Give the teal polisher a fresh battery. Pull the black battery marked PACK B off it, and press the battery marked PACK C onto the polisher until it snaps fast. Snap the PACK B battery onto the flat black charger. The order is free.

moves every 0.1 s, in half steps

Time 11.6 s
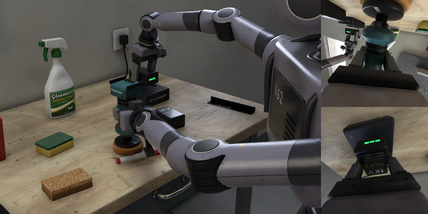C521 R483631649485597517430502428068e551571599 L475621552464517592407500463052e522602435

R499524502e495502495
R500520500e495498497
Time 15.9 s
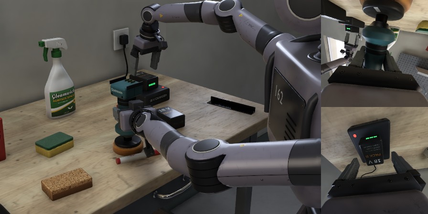C521 R484623647485597517430502429094e554562598 L475621552464517592407500463052e523602435

R543464400483508484500
R549486384479510481500
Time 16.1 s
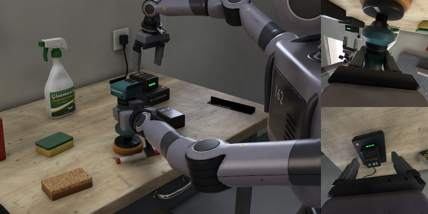C521 R489617636491599511428501431094e559558599 L475621552464517592407500464052e522602435

R551498382477510481500e545492515
R552512381477510481500e539506517
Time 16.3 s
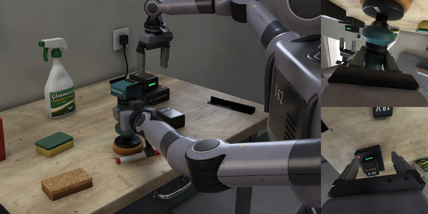C521 R494616623498600504425501434094e564556601 L475621552464517592407500464052e523602435

R549522382477510481500
R546536387479510483500
